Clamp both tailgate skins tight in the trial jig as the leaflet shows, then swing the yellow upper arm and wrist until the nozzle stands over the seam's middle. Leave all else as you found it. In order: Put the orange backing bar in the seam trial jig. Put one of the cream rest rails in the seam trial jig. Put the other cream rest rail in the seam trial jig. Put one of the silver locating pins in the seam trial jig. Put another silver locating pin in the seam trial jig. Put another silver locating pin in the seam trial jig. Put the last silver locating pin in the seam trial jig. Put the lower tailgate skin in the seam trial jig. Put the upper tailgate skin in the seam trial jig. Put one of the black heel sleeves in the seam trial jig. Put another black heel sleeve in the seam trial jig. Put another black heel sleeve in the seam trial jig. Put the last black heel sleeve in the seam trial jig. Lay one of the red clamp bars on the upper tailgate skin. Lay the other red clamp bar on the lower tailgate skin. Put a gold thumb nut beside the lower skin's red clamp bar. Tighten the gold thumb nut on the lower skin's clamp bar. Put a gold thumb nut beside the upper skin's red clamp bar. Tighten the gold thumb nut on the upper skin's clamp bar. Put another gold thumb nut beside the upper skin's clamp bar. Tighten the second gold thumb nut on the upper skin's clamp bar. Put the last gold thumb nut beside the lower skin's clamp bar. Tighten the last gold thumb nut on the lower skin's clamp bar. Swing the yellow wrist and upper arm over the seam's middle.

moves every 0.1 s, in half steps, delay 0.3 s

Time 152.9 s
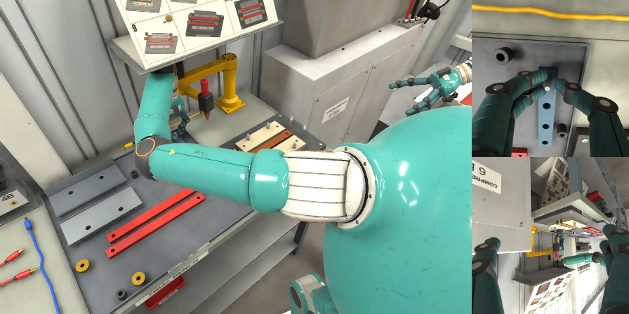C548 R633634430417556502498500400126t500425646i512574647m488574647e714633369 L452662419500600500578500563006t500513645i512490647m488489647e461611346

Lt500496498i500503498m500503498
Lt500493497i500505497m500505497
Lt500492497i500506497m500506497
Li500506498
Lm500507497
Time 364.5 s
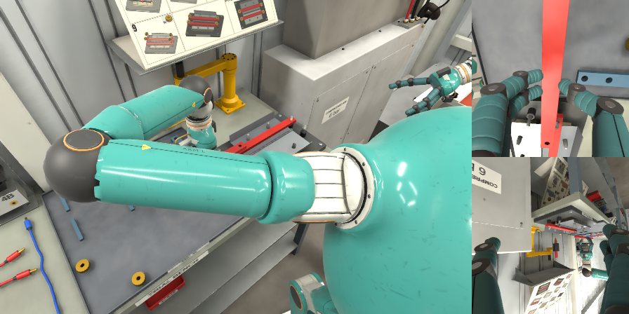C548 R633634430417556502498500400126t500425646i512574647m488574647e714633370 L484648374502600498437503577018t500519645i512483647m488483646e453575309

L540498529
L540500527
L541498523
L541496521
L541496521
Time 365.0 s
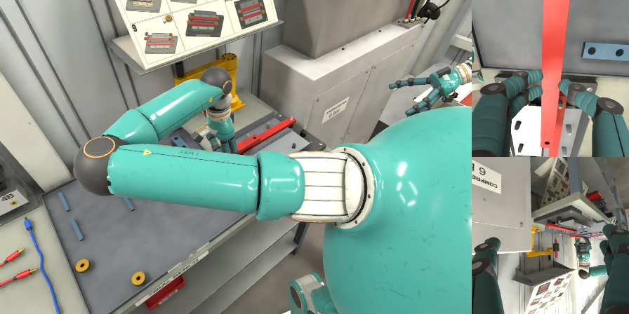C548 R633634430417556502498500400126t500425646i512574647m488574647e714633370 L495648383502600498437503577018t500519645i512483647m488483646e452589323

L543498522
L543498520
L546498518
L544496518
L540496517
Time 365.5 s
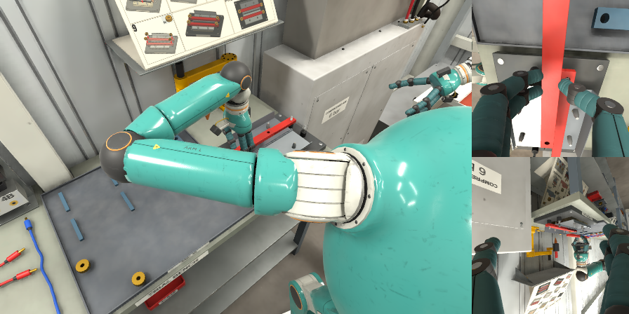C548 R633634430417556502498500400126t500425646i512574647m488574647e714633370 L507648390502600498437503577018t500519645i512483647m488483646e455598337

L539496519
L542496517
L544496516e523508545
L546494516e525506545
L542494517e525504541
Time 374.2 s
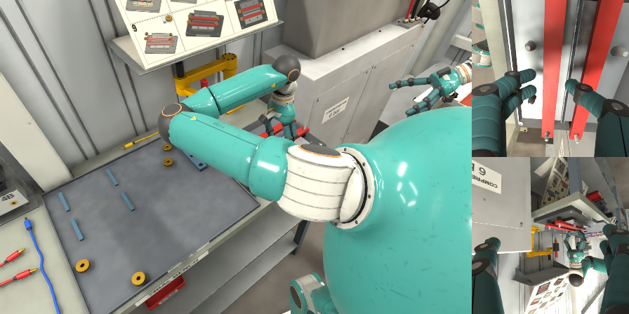C548 R633634430417556502498500400126t500425646i512574647m488574647e714633370 L533651402502600498437503577036t500527645i512474647m488474647e469604363

L436496481
L432500482
L428502481500500502500
L428502483
L428502483
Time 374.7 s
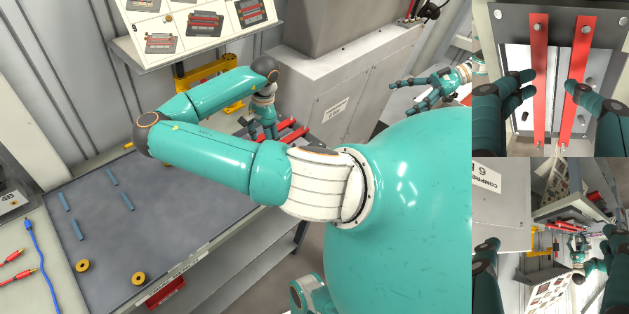C548 R633634430417556502498500400126t500425646i512574647m488574647e714633370 L515649396502600499437502578035t500527645i512474647m488474647e459599348

L426502483
L430504482
L434506484e487466447
L439508487
L447510491
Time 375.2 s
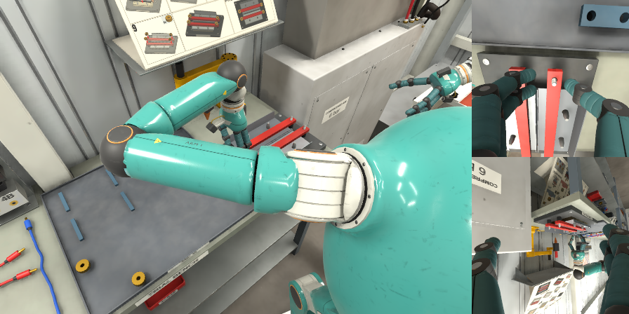C548 R633634430417556502498500400126t500425646i512574647m488574647e714633370 L497650391501600499437502578035t500527645i512474647m488474647e453592331

L451512491
L453518492
L457518492
L457518492
L456518494
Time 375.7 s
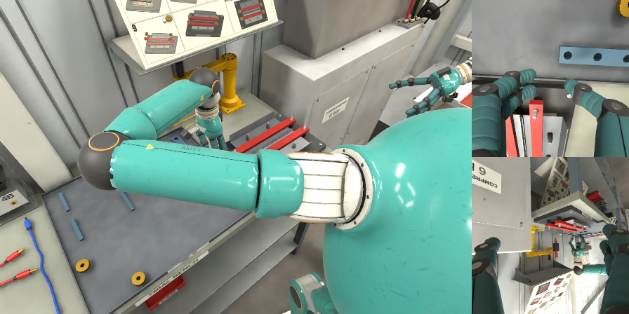C548 R633634430417556502498500400126t500425646i512574647m488574647e714634370 L482653388501600499437502578035t500527645i512474647m488474647e452586321

L455518500
L454514508
L457510515
L464510518
L468508519
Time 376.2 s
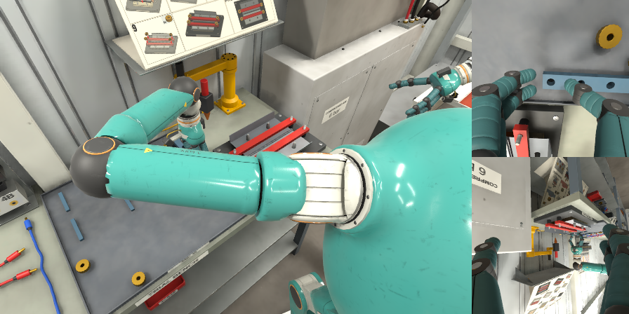C548 R633634430417556502498500400126t500425646i512574647m488574647e714634370 L470658388501600499437502578035t500527645i512474647m488474647e452585317

L479504515
L488502510
L495500505
hold
hold
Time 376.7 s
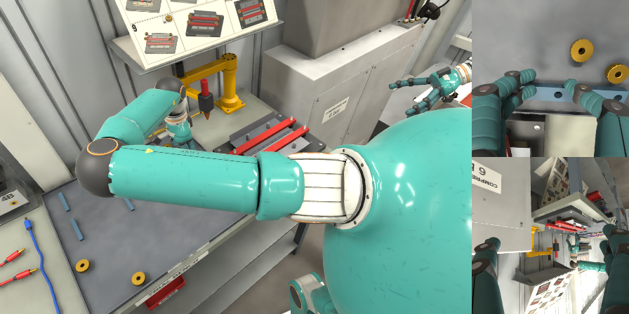C548 R633634430417556502498500400126t500425646i512574647m488574647e714634370 L462660392501600499437502578035t500527645i512474647m488474647e452588320

L500500500
Le500516498
Le499532494
Le501538494
Le501540496
Le503538496
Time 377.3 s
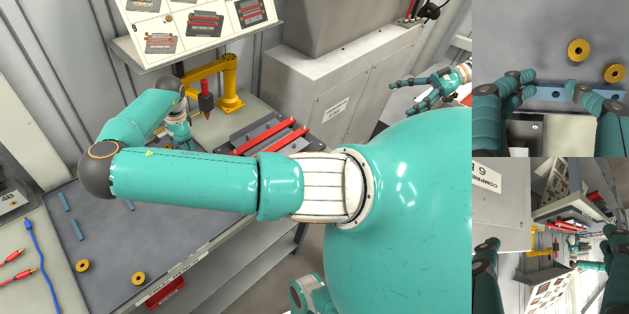C548 R633634430417556502498500400126t500425646i512574647m488574647e714633370 L462659392501600499437501578035t500527645i512474647m488474647e452591319

Le502550498
Le506548499
Le506542501
hold
hold
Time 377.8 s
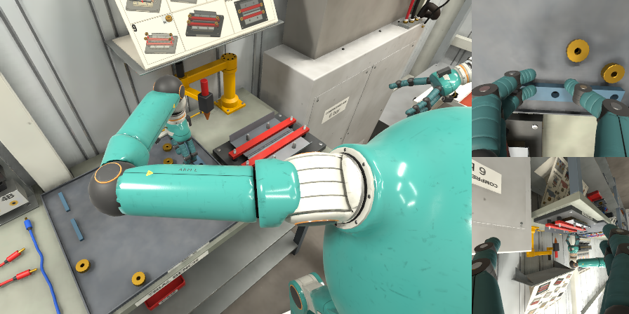C548 R633634430417556502498500400126t500425646i512574647m488574647e714633370 L462659392501600499437501578035t500527645i512474647m488474647e452603318

hold
hold
L497500504
L492500509
L489502516
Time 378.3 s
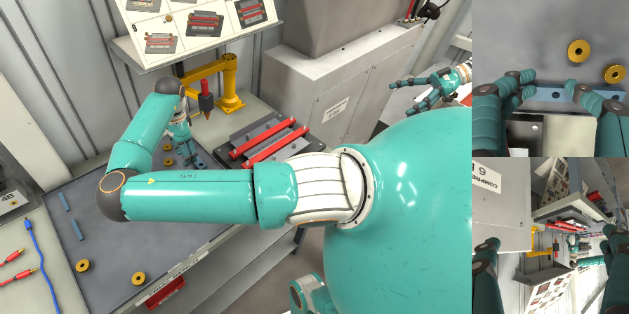C548 R633634430417556502498500400126t500425646i512574647m488574647e714633370 L462660392501600499437502578035t500527645i512474647m488474647e453605319

L484504524
L479504529
L474502530
L474504532
L474506532500500500500
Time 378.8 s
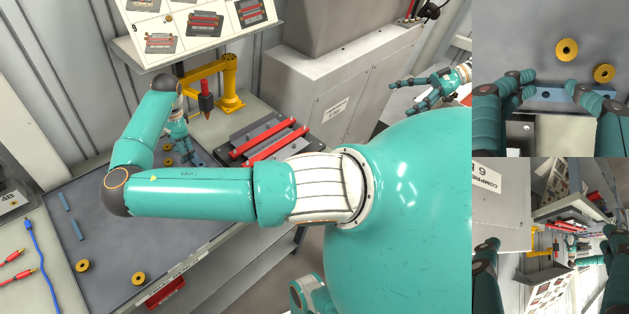C548 R633634430417556502498500400126t500425646i512574647m488574647e714633370 L458660397501600499437502578035t500527645i512474647m488474647e454607323

L474504530
L477502526
L482504521
L483506517
L485506514
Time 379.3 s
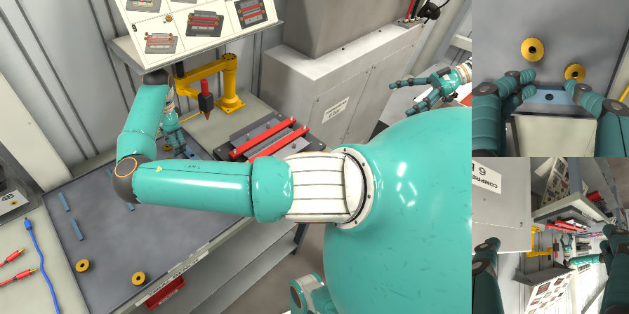C548 R633634430417556502498500400126t500425646i512574647m488574647e714633370 L452661405502600498437502578035t500527645i512474647m488474647e455609332

L490506510
L492504509
L493504507
L493504505
L495502503
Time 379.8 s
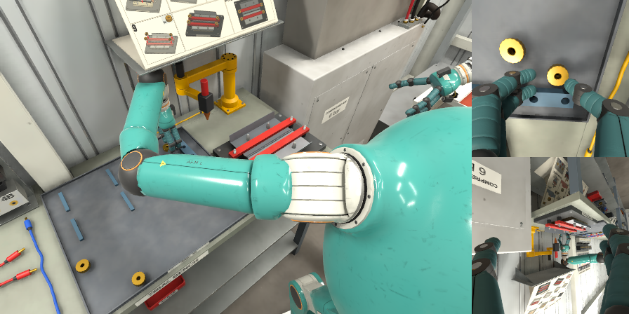C548 R633634430417556502498500400126t500425646i512574647m488574647e714633370 L448663409501600499437502578035t500527645i512474647m488474647e457610336

hold
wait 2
L498502500
L496504501
L496504501
L496502501
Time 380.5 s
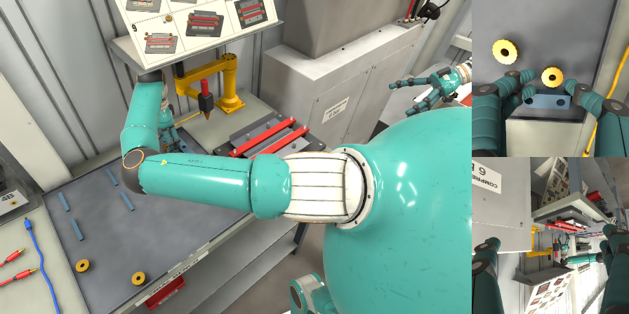C548 R633634430417556502498500400126t500425646i512574647m488574647e714633370 L447663409501600499437502578035t500527645i512474647m488474647e457610336

L496502501
L498504502
L498506502
L498506502
L498506500
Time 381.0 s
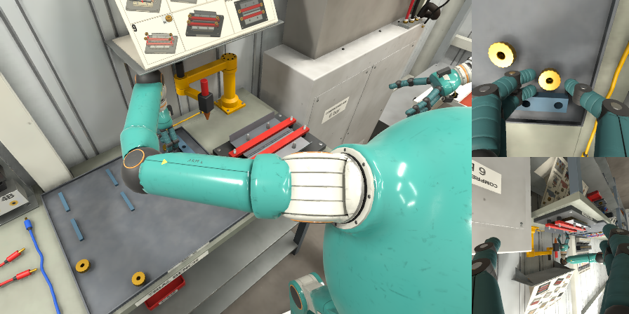C548 R633634430417556502498500400126t500425646i512574647m488574647e714633370 L446664410501600499437502578035t500527645i512474647m488474647e457610337

L500506498
L500506498
L500504500
L500504500
hold
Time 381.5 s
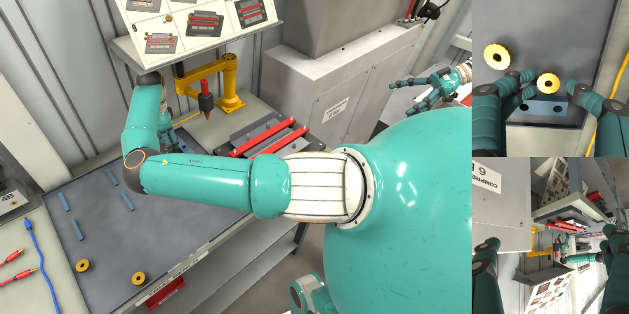C548 R633634430417556502498500400126t500425646i512574647m488574647e714633370 L446666410501600499437502578035t500527645i512474647m488474647e457611337

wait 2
Lt500496500i500506499m500505500
hold
Lt500496500i500506500m500505500
Lt500496500i500505500m500505500
Lt500496500i500505500m500505500
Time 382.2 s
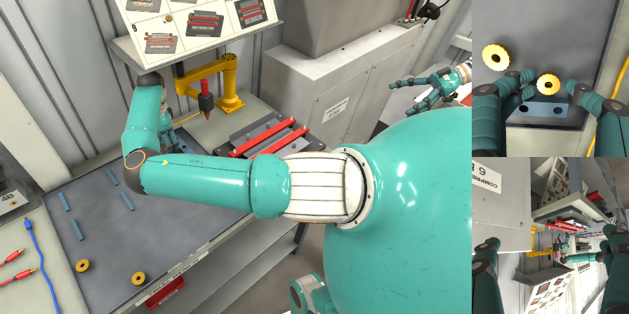C548 R633634430417556502498500400126t500425646i512574647m488574647e714633370 L446666410501600499437502578032t500525645i512476647m488476647e457611337

Lt500496500i500501500m500505500
Lt500499500i500501500m500501500
Lt500494498i500506498m500505498
Lt500488495i500511496m500509496
Li500510497
Lm500509497
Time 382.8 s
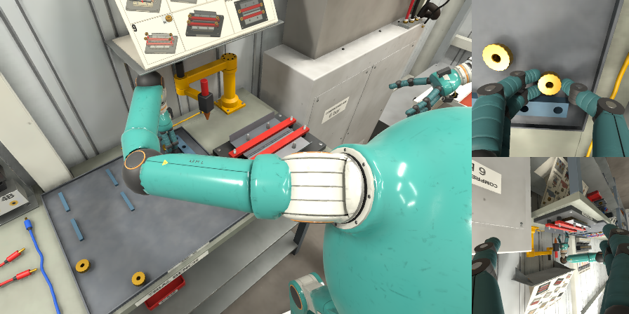C548 R633634430417556502498500400126t500425646i512574647m488574647e714633370 L446666410501600499437502578024t500521646i512480647m488481647e457611337

Li500509497
L500498500i500510497
L500496500
L500492500
L500490500
L502488498t500488496m500510497
